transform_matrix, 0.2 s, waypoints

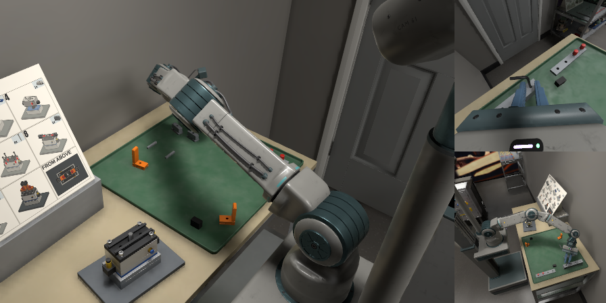R 596 -380 78, -45 -61 -65, -81 59 1, 17. Base. Camera -101 662 922, 41 -67 -62, -81 -58 8
matrix: -0.378 -0.807 -0.454 0.596 -0.523 0.590 -0.615 -0.380 0.764 0.005 -0.645 0.078; gripper: 0.017
base: 0.000 0.000 0.000

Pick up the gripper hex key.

matrix: -0.387 -0.807 -0.445 0.597 -0.534 0.590 -0.606 -0.380 0.752 0.003 -0.659 0.079
